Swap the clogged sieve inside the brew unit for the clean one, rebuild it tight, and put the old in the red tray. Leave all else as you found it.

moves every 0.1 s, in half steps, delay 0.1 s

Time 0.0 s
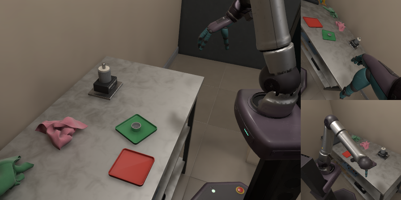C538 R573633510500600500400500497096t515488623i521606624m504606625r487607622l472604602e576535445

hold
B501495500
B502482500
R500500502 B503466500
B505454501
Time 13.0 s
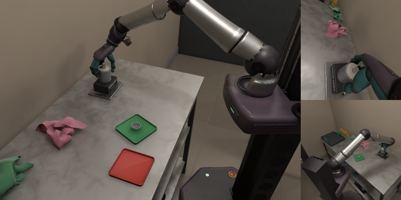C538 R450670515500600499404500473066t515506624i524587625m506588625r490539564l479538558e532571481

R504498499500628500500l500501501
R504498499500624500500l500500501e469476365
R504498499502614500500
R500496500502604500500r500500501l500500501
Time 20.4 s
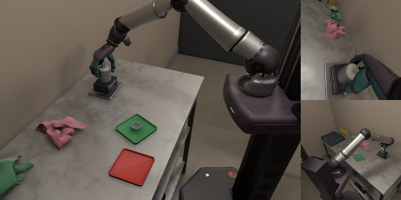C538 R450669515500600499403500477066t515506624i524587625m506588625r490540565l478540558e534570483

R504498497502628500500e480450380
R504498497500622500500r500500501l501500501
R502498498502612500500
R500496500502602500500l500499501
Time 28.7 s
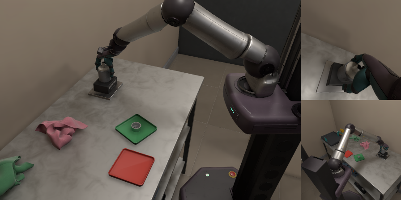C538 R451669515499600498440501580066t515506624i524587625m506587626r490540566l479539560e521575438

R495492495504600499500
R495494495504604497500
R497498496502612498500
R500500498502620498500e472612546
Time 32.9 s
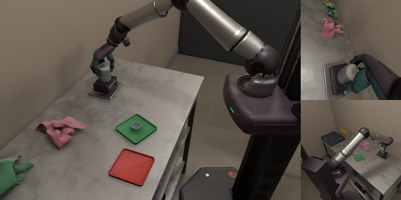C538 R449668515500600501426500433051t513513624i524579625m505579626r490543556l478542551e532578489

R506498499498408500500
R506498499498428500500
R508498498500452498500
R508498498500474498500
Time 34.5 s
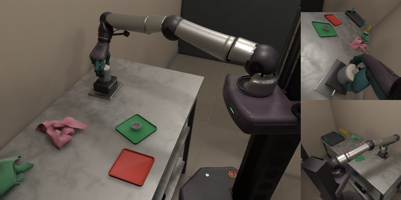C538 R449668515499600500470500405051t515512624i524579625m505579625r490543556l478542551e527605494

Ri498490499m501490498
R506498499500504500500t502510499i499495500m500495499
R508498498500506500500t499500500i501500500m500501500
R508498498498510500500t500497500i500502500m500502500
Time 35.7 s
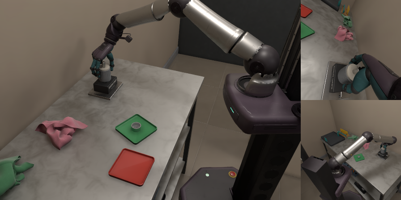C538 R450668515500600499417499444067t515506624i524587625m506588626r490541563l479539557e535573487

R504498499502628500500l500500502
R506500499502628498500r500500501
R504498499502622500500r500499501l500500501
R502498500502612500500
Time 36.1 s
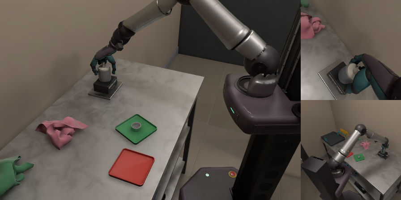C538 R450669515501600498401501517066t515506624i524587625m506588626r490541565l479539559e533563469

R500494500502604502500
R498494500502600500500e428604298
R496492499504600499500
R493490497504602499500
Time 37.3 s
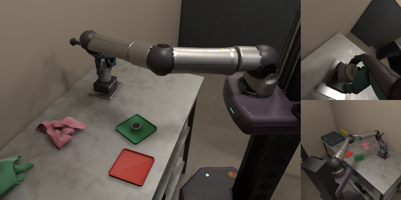C538 R449668515498600500551501586066t515506624i524587625m506588626r490540566l479539560e512609444

R505500497500546498500
R507500496500524498500
hold
hold
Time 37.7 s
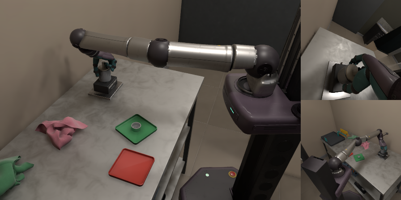C538 R450668515499600501573500569066t515506624i524587625m506588626r490540566l479539560e513612457

hold
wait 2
Rt500502500i500499500m500499500
Rt500506500i500495500m500495500
R502498500
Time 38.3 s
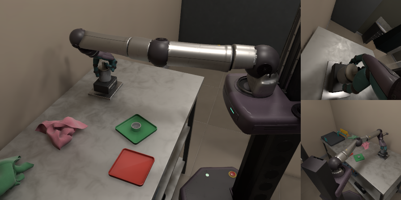C538 R450668515500600500573500569063t515508624i524586625m506586626r490540566l479539560e513612457

R502498500500498500500t500505500i500495500m500495500
Rt500505500i500495500m500495500
R504498499500496500500t500499500i500495500m500495500
R504498499500494500500t500499500i499500500m500495500
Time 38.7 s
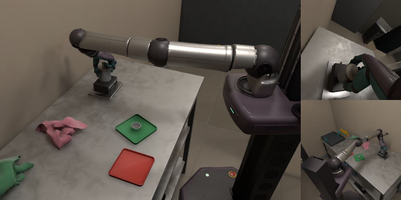C538 R450668515500600500571500570055t515510624i524580626m506580626r490540566l479539560e513612457

R502498500500484500500t500505500i500498500m500498499
R502498500500470500500t501515499i499495499m500496498r500501498l500500498e495496432
R502498498500446502500t501521498i499490499m500492498r500500497l501500497
R502496500500426502500t501521497i499489499m500490498
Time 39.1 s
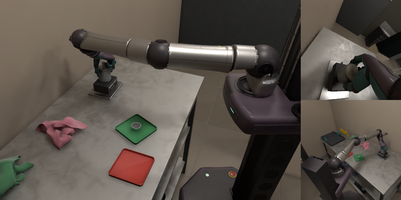C538 R450668515499600499555501584052t515513624i523581625m506580625r490540564l479539557e512611446

R504496499500408502500i499488499m500489498r500500497l501501497
R504496499502392500500r500500497
R504496499502384502500l500500498e524432414
R504496499502382502500r500500497l500500498
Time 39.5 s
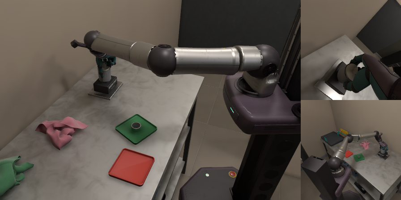C538 R450668515500600498504502600051t515513624i523580626m506579625r490540561l479540555e515602427

R504498499502386502500
R504498499502392502500r500501497l500501498
R504500499502398502500
R504500497500402502500
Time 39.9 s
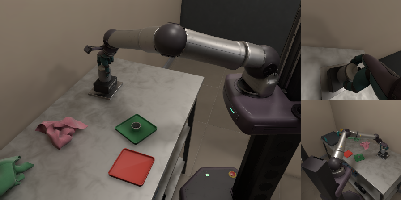C538 R450668515500600499437500577051t516514624i523581626m506579625r490541558l479540553e520580432

R504500497500404500500t499519497r500501498l500501498e558382668
R503500495500402500500
R501500496500394502500e564450681
R501498496498384502500t499518497i499486498m501488497r499502499
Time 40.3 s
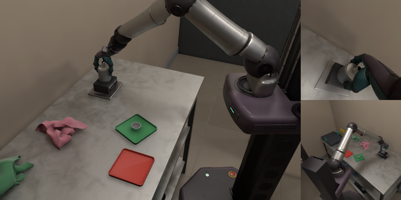C538 R450668515501600501407501537051t515515624i523582626m505580625r490542556l478541551e530563461

R502498498496376503500
R502498498496374503500
R504498497496374503500
R505498497498374502500t504519497i499488499m500488498
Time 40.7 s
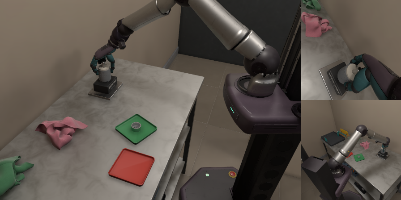C538 R449668515500600501406500465051t512513624i523580625m506579625r490543556l478541551e534569483

R506498499498382500500e473614560
R506498499498390500500
R506498499498406498500
R506498499498424498500
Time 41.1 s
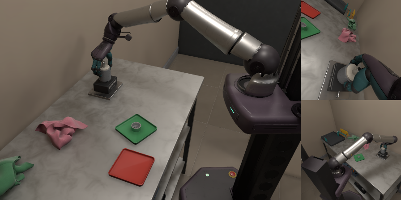C538 R449668515499600500453500412051t514512624i523579625m506578625r490543556l478541551e529589492

R508498498500450498500t503522497i499490499m500491498
R508498498500474500500
hold
hold
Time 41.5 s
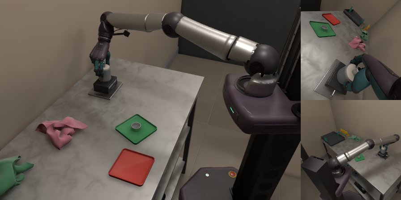C538 R449668515499600500468500405051t514512624i523579626m506578625r490543556l478541551e527601494

hold
R504498497500500500500
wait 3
R506498499t503519498i500492499m500492499
R508498500498502498500t501508500i500497500m500497500
R508498500498506498500t500499500i500501500m500501500
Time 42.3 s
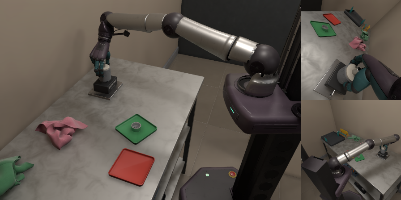C538 R449668515499600500468500405053t514511624i524579626m506579626r490543556l478541551e527602494

R508498500500512498500t500497500i500503500m500503500
R506498501500532498500t501496500i500505500m500505500
R504498501500554500500t501494500i500507500m500508500r500498504l500499503
R504496499500570500500t501497500i500505500
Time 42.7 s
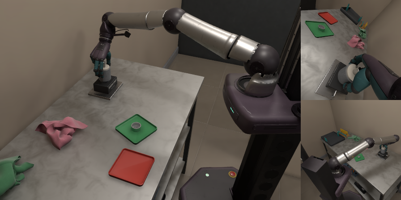C538 R450668515500600500453500411062t515507624i524584626m506584626r490543556l478541551e529592493

R504496499500588500500m501504500r500498507l501498506
R504496497500606500500m501501500r500500504l501499504
R504496499500620500500t500501500r500500504l500500502e524388436
R504496499500626500500l500500502
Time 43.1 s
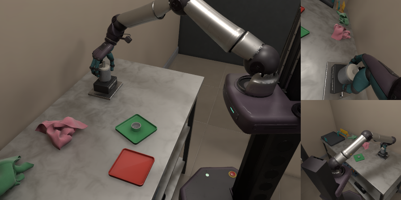C538 R450668515500600499408500461066t515506624i524587626m507588626r490541563l478540557e534572487

R504498499502628500500r500500502
R504500499502628500500r500500502
R504500499502622500500l501500502
R502498500502612500500r500499501e439522325
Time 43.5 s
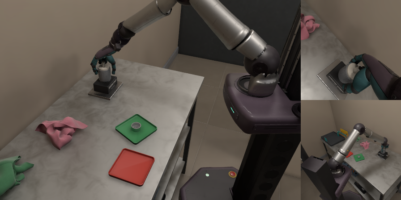C538 R451669515501600498406501534066t515506624i524587626m507588626r490541565l479539559e532562468

R500494500502604502500r500499501
R498492498502600502500
R496490499502600502500
R495490497502602500500
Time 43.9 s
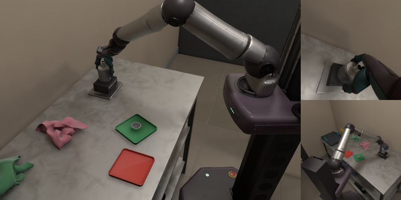C538 R451668515499600498436501577066t515506624i524587626m507588626r490540566l479539560e522575437

R495492495504606497500
R497496495504610497500
R497498496502618498500e471632506
R500500498502620498500
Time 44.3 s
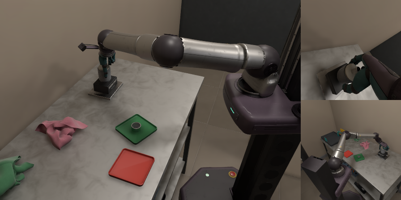C538 R450667515498600499504501600066t515507624i524587626m507588626r490540566l479539560e516599425

R502502498501614496500
R504504497499606496500
R504502499499590496500
R506502499499572496500
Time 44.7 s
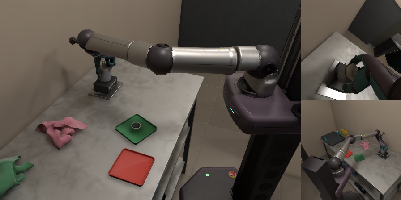C538 R449667515498600500560501580066t515507624i524587626m507588626r490540566l479539560e512609443

R506500499499550496500
hold
hold
hold
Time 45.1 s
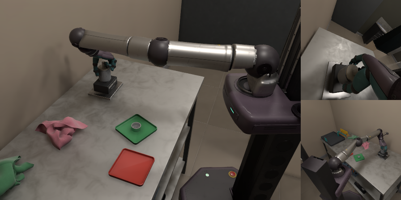C538 R449667515499600500572500569066t515507624i524587626m507588626r490540566l479539560e513612459

R505500497
hold
hold
Rt500506500i500496500m500495500
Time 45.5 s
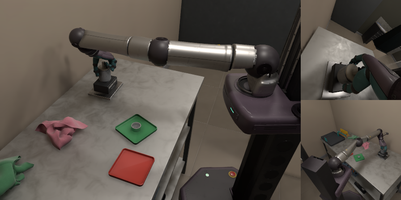C538 R450667515500600500572500569066t515507624i524587626m507588626r490540566l479539560e513612459

hold
R504500499500498500500i500496500m500495500
Rt500499500i500496500m500495500
R504498499500496500500t500499500i500495500m500495500
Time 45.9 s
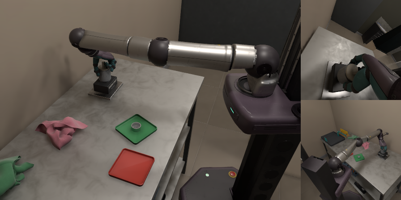C538 R450668515500600500572500569057t515510624i524582626m507582626r490540566l479539560e513612458

R504498499500494502500i500495500m500494500
R502498500500484502500i500495500m500499500
R502498498500470500500t500506500i500499500m500498499
R502498498500446500500t500514499i500496499m500495498r500500497l500500498e498488394
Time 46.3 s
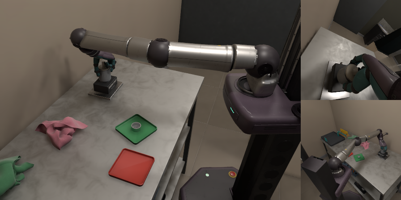C538 R450668515500600499563501577054t515510624i524580626m506579626r490540566l479539560e512611451

R502498498502424500500t501521498i499492499m500490498
R502496500502406502500t501521498i499490499m500490498r500500497l501500497
R504496499502392502500t501521497i499488498m500488497r500500497
R504496499502384502500r500500497l501501498e522432414
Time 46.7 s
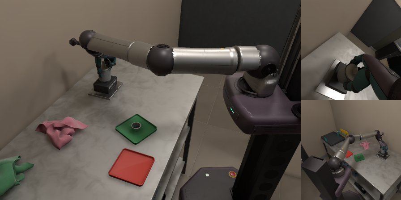C538 R450668515499600498513502599052t515513624i524580625m506579625r490540562l479539556e514605431

R504496499502382502500r500500497l500500498
R504498499502386502500r500500497l500500498
R504498499502392502500
R504500499502398502500i499488499r500501497l500501498
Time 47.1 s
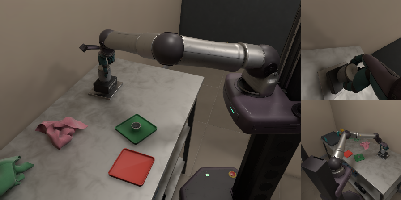C538 R450668515500600498449501586051t516513624i524580625m507579625r490540559l479540554e518587428

R504500497502402502500e549362637
R504500497502402502500
R503500495500398502500t499519497r500501499l500501498e567412683
R503498495500392502500
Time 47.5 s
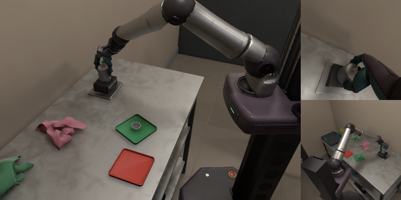C538 R450668515501600500410501543051t516514624i524581625m507580625r490541557l478541552e527565454

R503498495500386502500
R504496497498382502500i499486498m500486497r499501499
R504494497498388502500
R504492499498410502500
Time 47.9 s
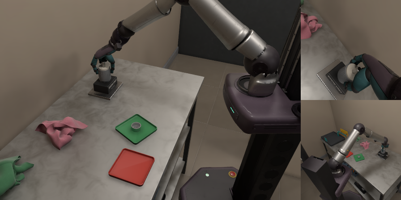C538 R450667515500600500402500478051t514513624i524580625m507579625r490542556l478541551e534565478

R506492499498438502500
R506492499498466500500t503520497i498488498m499488497r500501499
hold
hold
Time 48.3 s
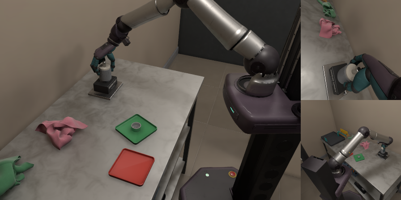C538 R450667515500600500409500459052t515512624i523579625m506578625r490543556l478542551e535569484

R502496500
hold
hold
R502492500t501518498i500490499m500490499
R502484500t501517498
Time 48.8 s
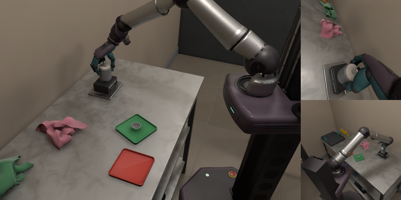C538 R450666515500600500409500459052t515512624i523579625m506578625r490543556l478542551e535570485

R502474500i499491499m500491499
R504464497t501516498
R528466488500506500500e517464480
R561476478498514500500e533440473
